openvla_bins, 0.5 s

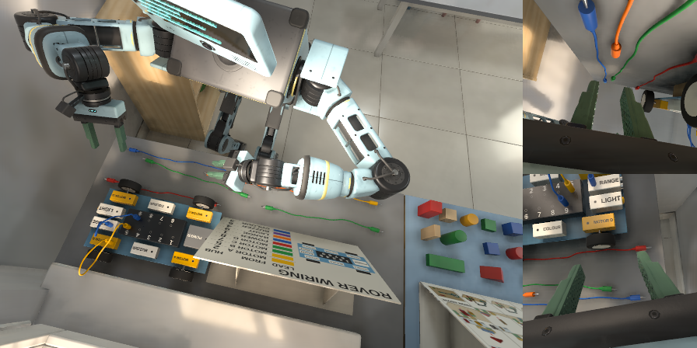R -406 -78 730, -9 80 59, -99 -11 0, 65. L -145 -15 844, -81 -6 58, -33 86 -38, 28. Base. Camera 1565, 5 -39 -92

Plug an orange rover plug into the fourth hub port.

128 128 128 128 128 128 150 121 137 157 128 129 130 65 128 128 128
